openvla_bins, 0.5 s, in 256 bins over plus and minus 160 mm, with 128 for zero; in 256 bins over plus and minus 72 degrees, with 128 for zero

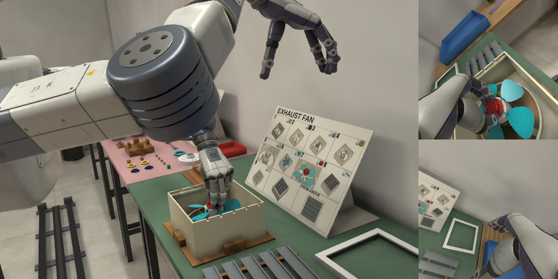R 159 -129 668, 8 95 29, 98 -13 14, 96, tips 15 -12 123, 21 106 124, 4 106 125, -13 107 122, -28 104 102. L 13 163 986, 8 95 29, -36 -25 90, 20, tips 16 -28 124, 24 -63 125, 6 -62 125, -10 -42 56, -22 -42 51. Base. Camera 1346, -8 -95 -29

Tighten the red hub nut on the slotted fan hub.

128 128 128 128 128 128 255 128 128 128 128 128 128 128 128 128 128 128 128 128 128 128 128 128 127 135 214 154 15 127 128 128 128 128 128 128 128 128 127 127 127 128 128 128 128 128 128
